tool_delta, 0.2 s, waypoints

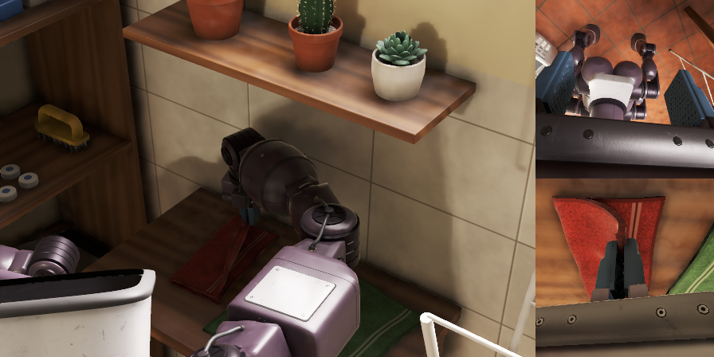R -57 1119 1463, 6 99 8, 92 -2 -38, 4. L -359 1086 1074, 0 100 0, 99 0 12, 94. Camera 1988, -1 57 82, 100 2 0

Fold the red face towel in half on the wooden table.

R503514519499502513499 L500500501500500500500
